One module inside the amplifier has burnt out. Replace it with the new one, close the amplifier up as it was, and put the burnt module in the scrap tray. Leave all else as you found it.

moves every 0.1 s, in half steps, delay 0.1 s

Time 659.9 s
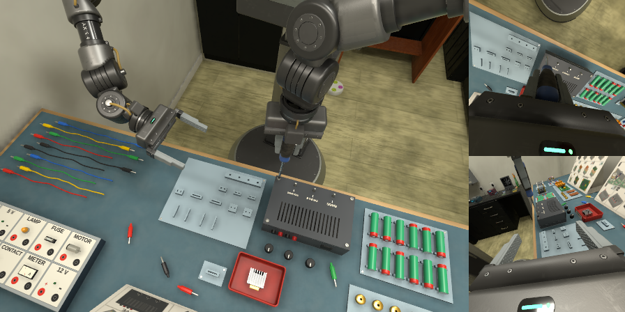C558 R475639340589525462460500408110e404581420 L528629331500600499599500484029e575523312

L502486502
L502488502502488500500
L500496500500470500500
L500500498500442500500
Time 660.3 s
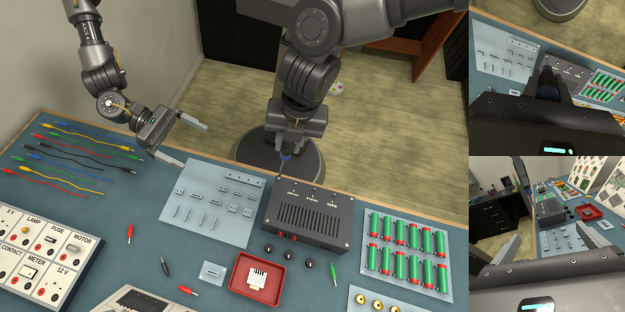C558 R475639340589525462460500408110e404581420 L528627331500600500599500483029e576522312

L500502498500416500500
L498500500500398500500e502506496
L500498500500392500500e500504498
L500498500500392500500e502504498
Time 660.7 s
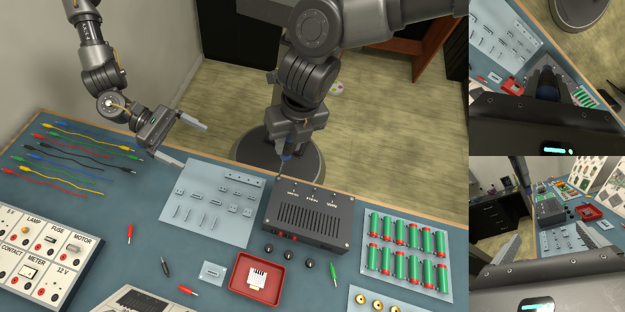C558 R475639340589525462460500408110e404581420 L528627331500600500597500524029e576524311

L502498500500392500500e504508497
L500500500500392500500e502508496
L500498500500392500500
L500500500500392500500
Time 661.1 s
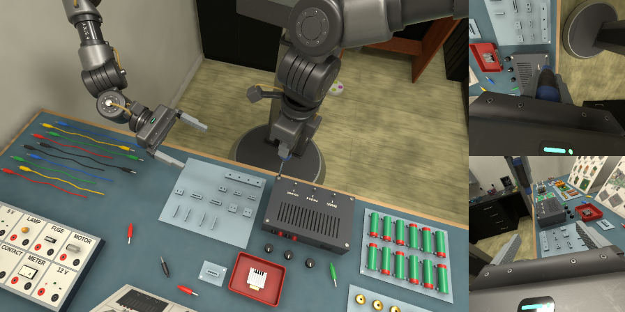C558 R475639340589525462460500408110e404581421 L528627331500600500548500588029e577525311

L500500502500392500500
L500500502500392500500e500506496
L502498500500390500500e500504498
L502498500500392500500e502506498
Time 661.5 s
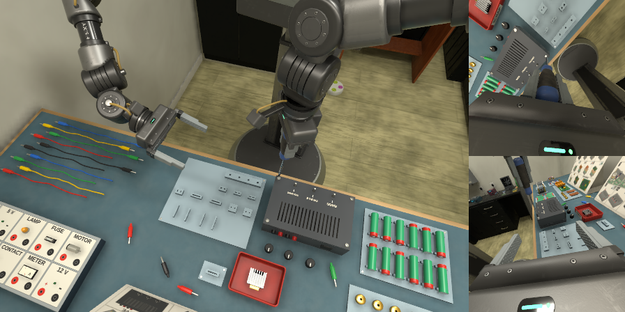C558 R475639340589525462460500408110e404581420 L528627331500600500475500597029e577527310

L502500500500392500500e502508496
L502500500500392500500e502508496
L500498500500390500500e500508496
L500498502500392500500e500508496
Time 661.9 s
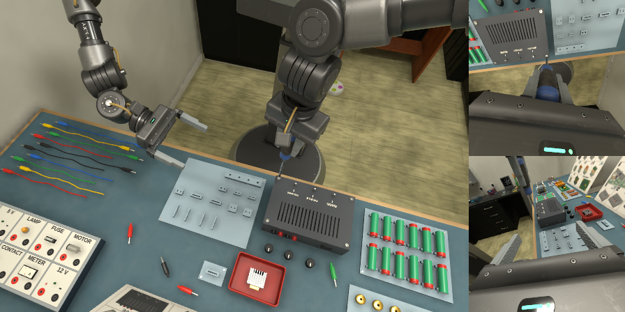C558 R475639340589525462460500408110e404580420 L528627331500600500417500555029e578528309

L500500502500392500500e500508498
L502500500500392500500e500508498
L500500500500392500500e500508496
L500498500500392500500e500508496
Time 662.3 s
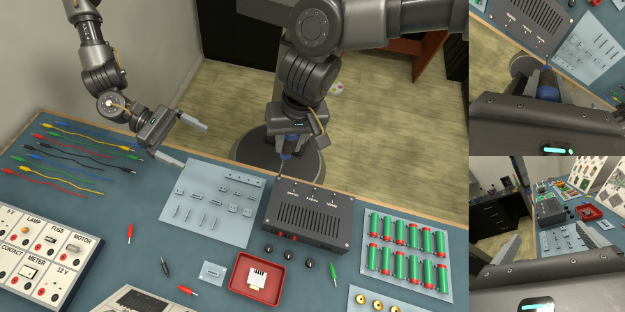C558 R475639340589525462460500408110e404581420 L528627331500600500401500485029e578530308

L500500500500390500500e500510496
L500500500500390500500e502508498
L500500500500392500500e500508498
L500500502502404500500e500508498
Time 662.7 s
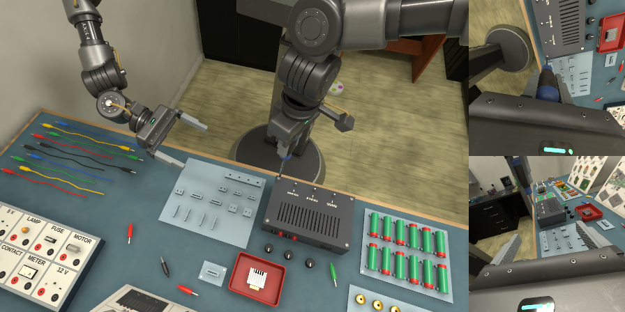C558 R475639340589525462460500408110e404581420 L528627331500600500438500422029e578531308

L500498502502422500500
L502500502500448500500
L502500500500476500500
L500500500500494500500
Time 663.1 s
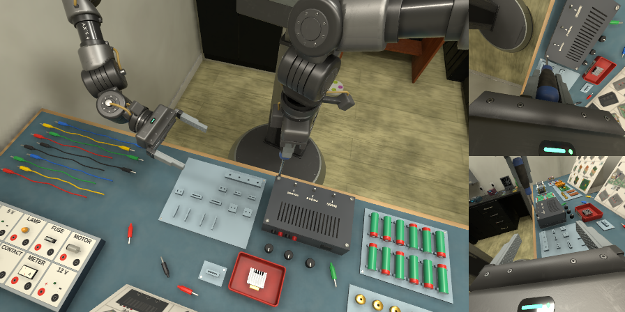C558 R475639340589525462460500408110e404581420 L528627331500600500485500401029e579533307

hold
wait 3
L500498502
hold
hold
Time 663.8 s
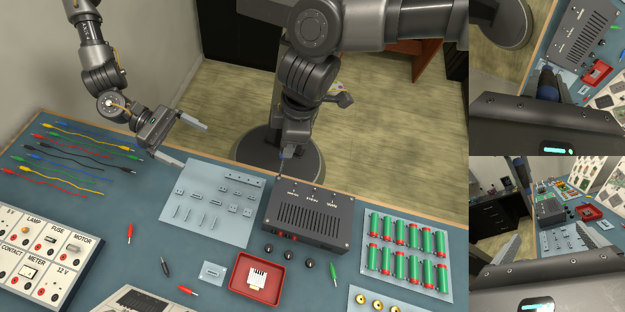C558 R475639340589525462460500408110e404581420 L528627331500600500491500400029e578533307

L500498500
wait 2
L500504500
L500508502
L500510502
L500510502
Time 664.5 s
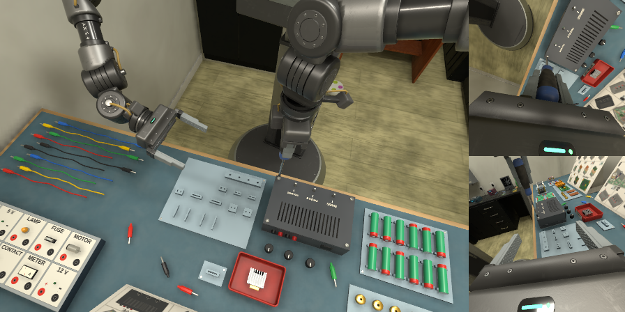C558 R475639340589525462460500408110e404581420 L528628331500600500491500400029e578533307

L500506500
L500508498500502500500
L500508498500520500500
L500508498500542500500
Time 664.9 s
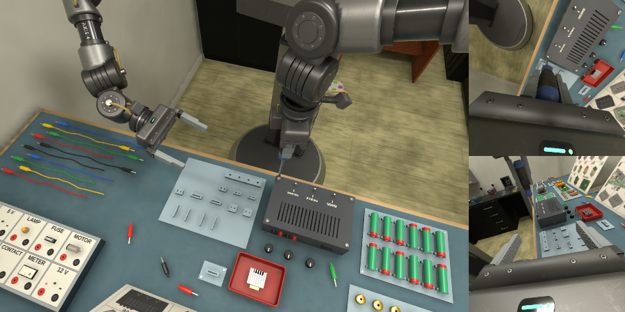C558 R475639340589525462460500408110e404581420 L528628331500600500490500400029e578534307

L500508498500572500500
L500508498500594500500e498494504
L498508498500608502500e498492504
L498508498500610502500e498494502
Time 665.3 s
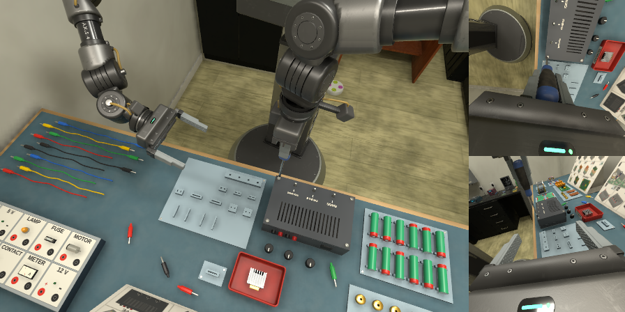C558 R475639340589525462460500408110e404581420 L528628331501600500458500409029e577533307

L498508498500610502500e498498500
L498508498500610502500e502498500
L498508498502610502500e502496502
L498508500502610502500
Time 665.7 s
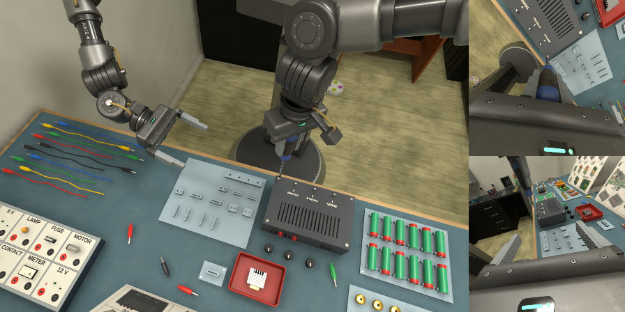C558 R475639340589525462461500408110e404581420 L528628331501600500405501470029e577531308

L498508500502610502500
L498508502502610504500
L498506502502610504500e504496500
L498506502502610502500e504494502
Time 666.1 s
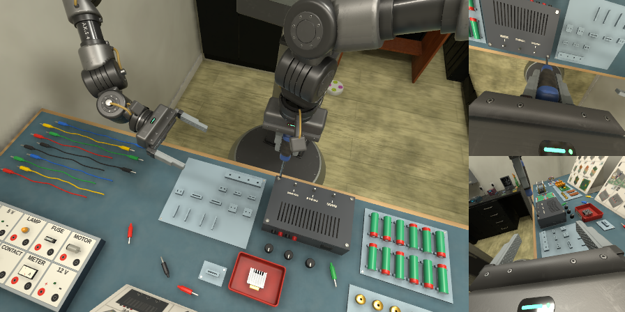C558 R475639340589525462460500408110e404581420 L528628331502600499409502542029e576529309

L500502500502610500500e500490504
L500502500502608500500e500494502
L500500502502608500500e500492502
L498502502500610500500e498494504
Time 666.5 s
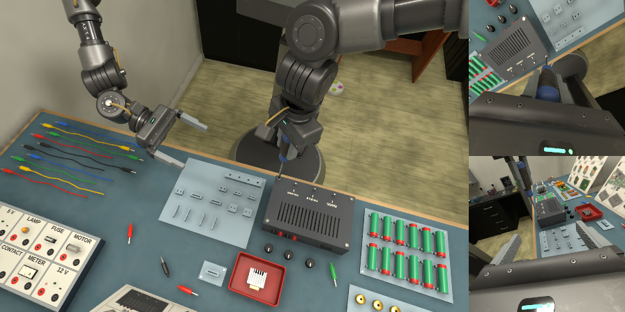C558 R475639340589525462460500408110e404581421 L528629331500600500454500589029e576528310

L498502502502608502500e500494504
L498502502502608502500e500492502
L498502502502610502500e500492502
L498500502502610500500
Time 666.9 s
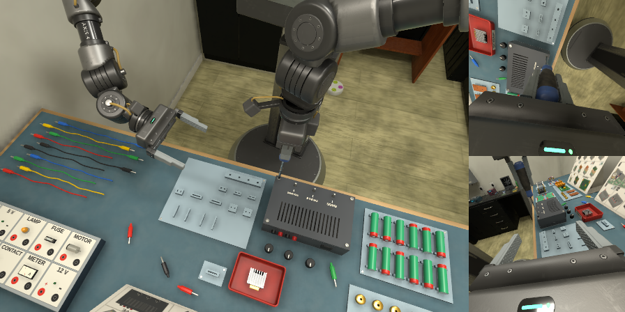C558 R475639340589525462460500408110e404581421 L528629331501600499534501594029e575526311

L498500502504608500500
L498500502504608500500
L500500502504608502500e504492502
L500500502502606502500e502490504
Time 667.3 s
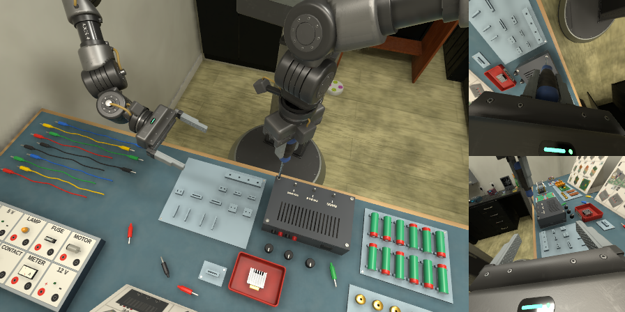C558 R475639339589525462460500408110e404581420 L528629331501600499589499546029e574525312

L500500502502588502500e502494504
L500500502502566500500
L500496502502536500500
L500492502
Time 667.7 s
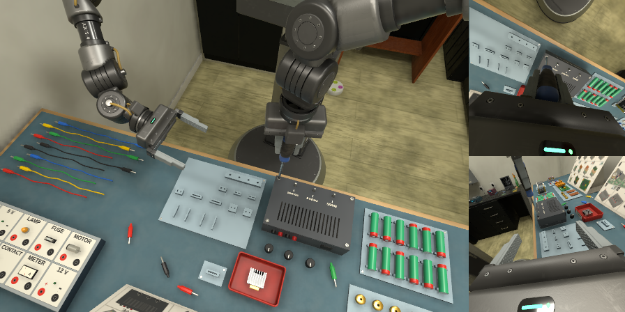C558 R475639340589525462460500408110e404581420 L528629331500600499599500487029e574523313

L498488502
L498488502502496500500
L498492500500478500500
L500496498500456500500
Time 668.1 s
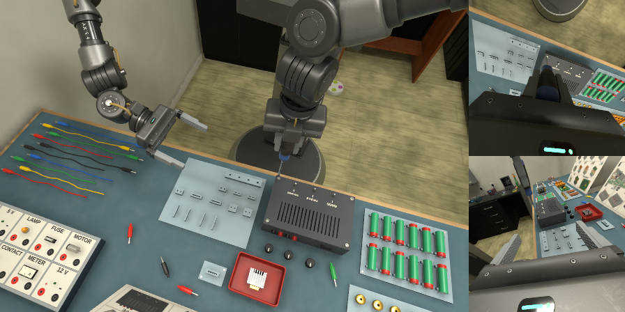C558 R475639340589525462460500408110e404581421 L528628331500600500598500480029e575522313

L502500498500428500500
L502500500500408500500e504506497
L502500500500396500500e502506496
L500500502500392500500e502506496
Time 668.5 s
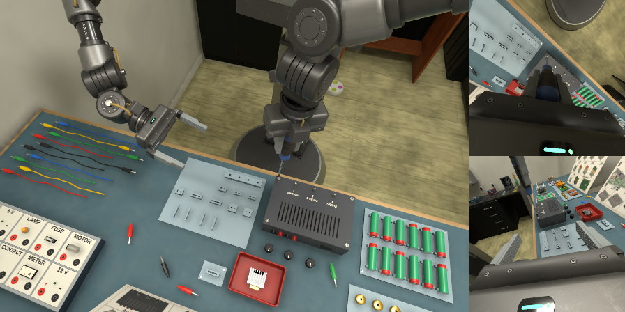C558 R475639340589525462460500408110e404581421 L528627331500600500597500524029e576523312

L500500502500390500500e505508495
L502500500500392500500e505508495
L502498500500392500500e505508495
L502500500500392500500e503508494
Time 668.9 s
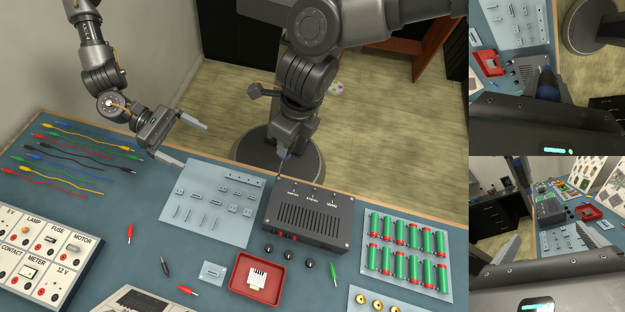C558 R475639340589525462460500408110e404581421 L528627331500600500555500583029e576524311

L500500500500390500500e503510494
L500500500498392500500e502508496
L500500500498392500500e502508496
L502500500500392500500e502508496
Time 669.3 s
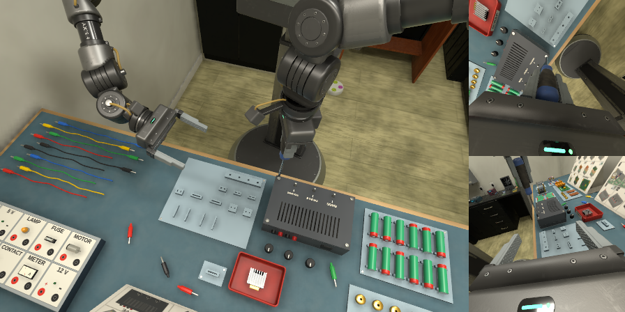C558 R475639340589525462461500408110e404581420 L528627331500600500485500599029e577526310

L500498500500392500500e503508494
L500500500500392500500e500508496
L500500500500390500500e500508496
L500498500500392500500e502506496
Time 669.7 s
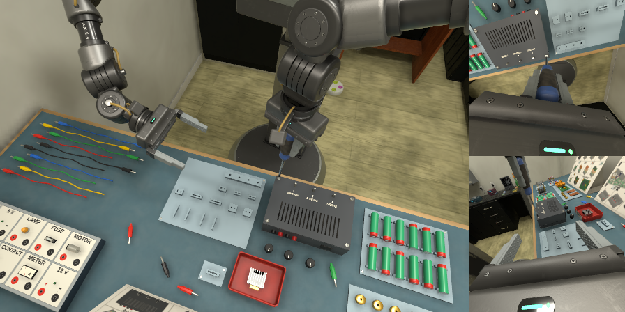C558 R475639340589525462460500408110e404581420 L528627331500600500422500563029e577528309

L500498500500390500500e502508496
L500498500500392500500e502508496
L502498500500392500500e502508496
L502498500500390500500e502508496
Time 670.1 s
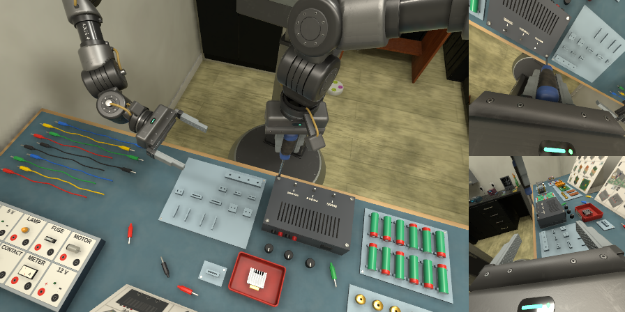C558 R475639340589525462460500408110e404581420 L528627331500600500400500494029e578529309

L500500502500390500500e500508496
L500500502500390500500e500508498
L500500500500392500500e500508498
L500500500500394500500e502508496
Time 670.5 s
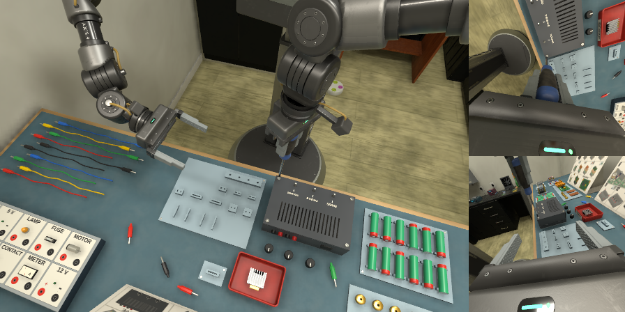C558 R475639340589525462460500408110e404581420 L528627331500600500424500435029e578531308

L500498500500412500500e500506496
L500500500500434500500e500504498
L500500500500464500500
L500500500500486500500
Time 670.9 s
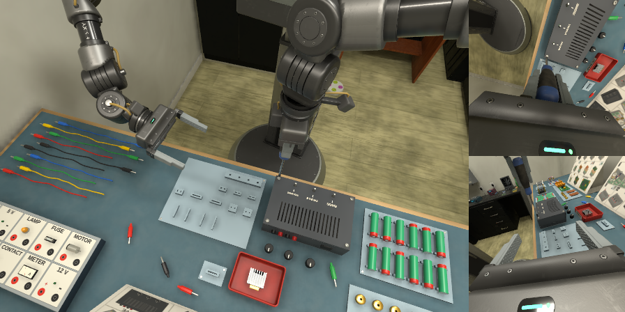C558 R475639340589525462460500408110e404581420 L528627331500600500484500401029e578532307

L500498500500498500500
hold
hold
L500504502
L500508502
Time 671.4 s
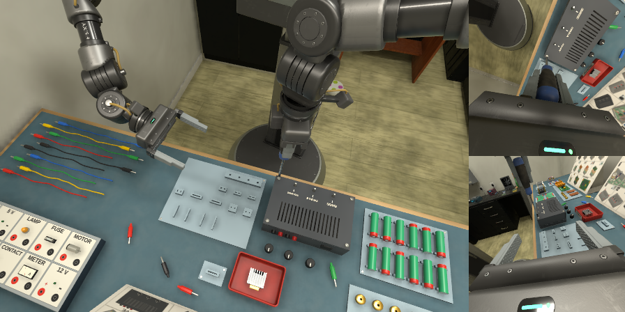C558 R475639340589525462460500408110e404581421 L528627331500600500491500400029e578532307

L500510502
L500508500
L500506500
L500504500502502500500
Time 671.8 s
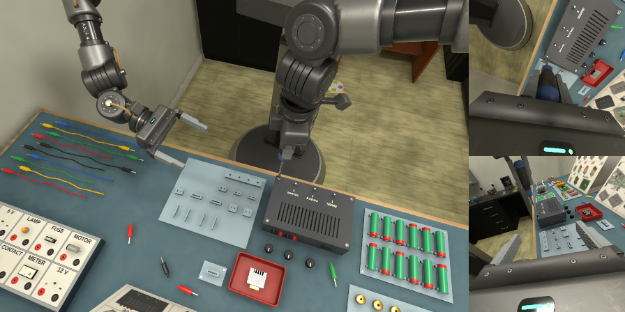C558 R475639340589525462460500408110e404581421 L528629331500600499491499400029e577533307

L500504500502520500500
L500504502502542500500
L502502502502572500500
L502502502502594500500e502494502
